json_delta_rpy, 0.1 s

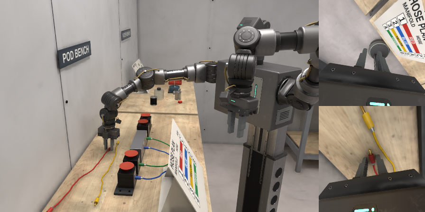R 635 -458 18, 4 -5 -100, -64 77 -6, 25. L 508 295 375, 0 0 -100, -2 -100 0, 28. Base. Camera 1144 817 733, -52 -79 -33, -83 55 0

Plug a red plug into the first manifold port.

{"right": {"position": {"x": 0.0, "y": 0.2, "z": -0.9}}}
